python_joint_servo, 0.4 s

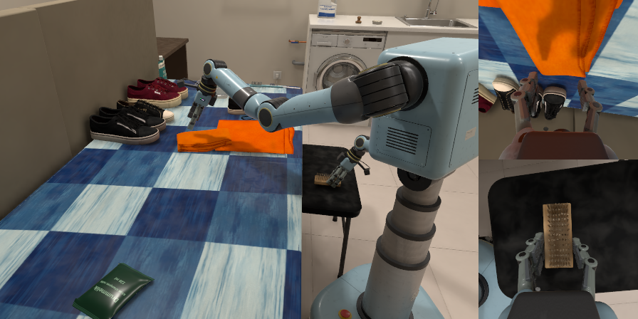R joints 8 6 78 29 -59 -49, 479 -210 503, 37 33 -87, 64 -77 -2, 49. L joints 64 4 49 -13 -88 -132, 736 349 837, 31 29 -91, -79 61 -8, 70. Torso joints 328. Camera -406 968 1391, 70 -52 -49, -59 -81 1
right.servo_j([0.132, 0.100, 1.361, 0.500, -1.032, -0.852])
right.gripper.move(0.049)
left.servo_j([1.122, 0.073, 0.863, -0.233, -1.541, -2.304])
left.gripper.move(0.070)
torso.move(0.328)

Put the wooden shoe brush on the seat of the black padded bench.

right.servo_j([0.147, 0.095, 1.284, 0.513, -0.977, -0.888])
right.gripper.move(0.040)
left.servo_j([1.124, 0.073, 0.859, -0.234, -1.539, -2.303])
